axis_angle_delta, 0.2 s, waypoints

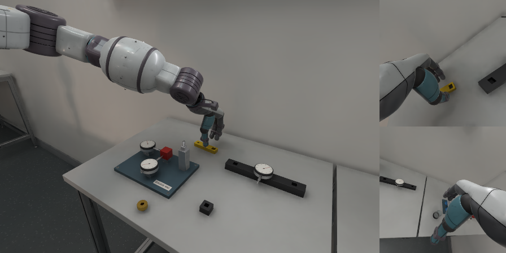R 655 -273 297, 0 0 -100, 100 0 0, 119, tips 21 -13 152, 30 130 154, 6 130 155. L 821 237 52, 0 0 -100, -97 -26 0, 43, tips 22 -26 153, 30 -90 155, 6 -90 154. Camera 364 -251 439, 53 72 -45, 81 -59 0

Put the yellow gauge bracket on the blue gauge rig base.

right position: 0.0 0.0 0.0; index: 0.0 0.0 0.0; middle: 0.0 0.0 0.0
left position: 0.1 0.1 -1.5; rotation: 0.01 0.03 -1.00 0.5; gripper: 4.3; thumb: 0.0 0.0 0.0; index: 0.0 0.0 0.0; middle: 0.0 0.0 0.0
